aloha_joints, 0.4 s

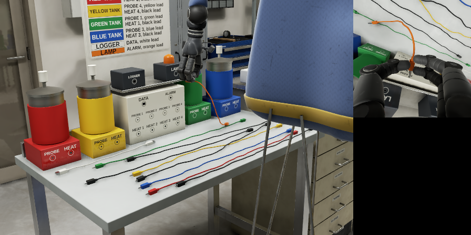R joints 101 58 -111 110 -71 -6 41, 735 -390 247, 15 1 -99, -18 98 -2, 5, tips 0 -16 158, 15 12 160, -15 13 160. Torso joints 853. Base. Camera -270 896 575, 62 -73 -28, -77 -64 -3
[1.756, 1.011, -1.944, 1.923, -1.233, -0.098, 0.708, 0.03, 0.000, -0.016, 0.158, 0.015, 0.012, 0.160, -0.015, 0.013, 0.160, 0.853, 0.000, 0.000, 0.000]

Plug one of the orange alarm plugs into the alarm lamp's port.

[1.758, 1.001, -1.920, 1.882, -1.278, -0.092, 0.901, 0.00, 0.000, -0.009, 0.155, 0.015, 0.006, 0.157, -0.015, 0.007, 0.157, 0.854, 0.000, 0.000, 0.000]
